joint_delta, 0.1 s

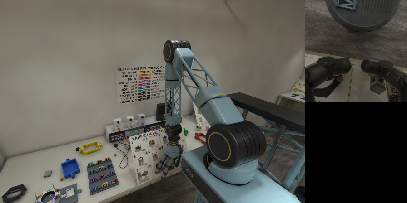R joints 96 55 -3 134 -14 2 -91, -4 -345 852, -2 20 -98, 99 14 1, 14, tips 0 -20 158, 30 125 157, 0 18 160, -30 125 157. Torso joints 692. Base. Camera 500 222 1636, -44 -81 -39, -88 46 5

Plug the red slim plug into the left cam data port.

R492534493494499468505501t500500500i500500500m500500500r500500499 B500500500
